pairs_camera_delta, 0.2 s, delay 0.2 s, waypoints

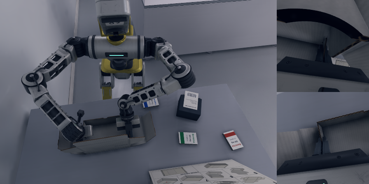R -276 208 875, -7 24 97, 99 -13 11, 2. L -43 242 874, 9 93 35, 99 -13 11, 2. Base. Camera 887, 1 -57 -82

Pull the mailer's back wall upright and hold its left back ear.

R: position x=+0 y=+0 z=+1 rotation rx=+0.1 ry=-0.1 rz=+0.0 grip=-2 | L: position x=-1 y=-1 z=+4 rotation rx=-5.8 ry=+0.7 rz=-0.6 grip=-2 | base forward=+0 left=+0 turn_left=+0.0
